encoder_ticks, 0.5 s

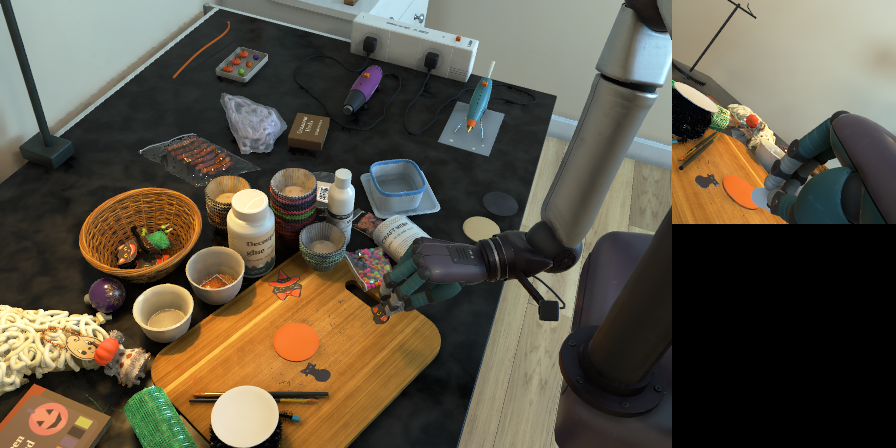R joints -33 77 14 116 -80 -67 -15, 109 384 100, -35 56 -75, -40 64 66, 0, tips 15 42 123, 23 52 125, 6 53 125, -10 43 56, -22 42 51. Torso joints 779. Camera -440 291 793, 67 23 -70, 38 -92 6
1676,2923,2202,3371,1135,1286,1878,0,15,42,123,23,52,125,6,53,125,-10,43,56,-22,42,51,779

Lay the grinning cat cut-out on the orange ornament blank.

1552,2972,2307,3238,1261,1382,1905,0,15,49,121,22,47,123,5,49,123,-10,44,55,-21,42,51,779
